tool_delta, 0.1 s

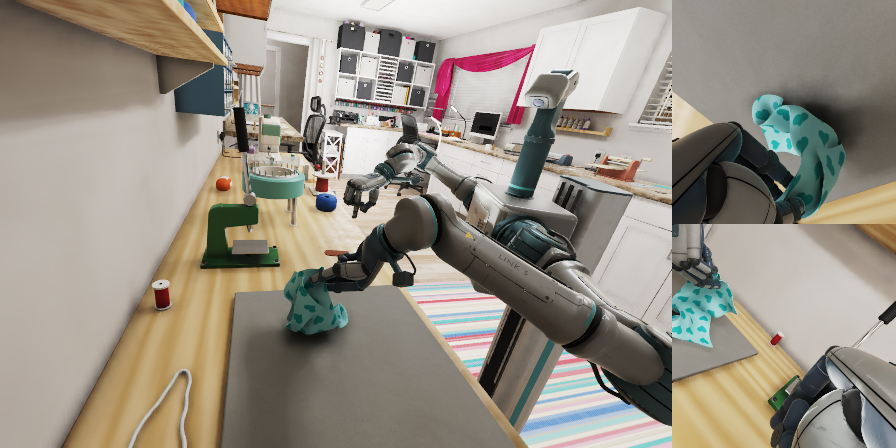R 86 286 790, -24 95 -17, -80 -30 -53, 0, tips 21 44 80, 18 49 119, 6 36 87, -8 31 78, -20 32 71. L 2 303 471, -94 32 9, -32 -81 -48, 0, tips 18 -42 123, 24 -60 122, 6 -54 124, -8 -29 64, -17 -31 56. Camera 431, 4 37 93, 99 -11 0

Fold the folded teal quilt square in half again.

R500500500t500500500i500499500m500500500r500500501l501501500 L505496498501498501501t499479490i499507498m499514493r500500499l501500501
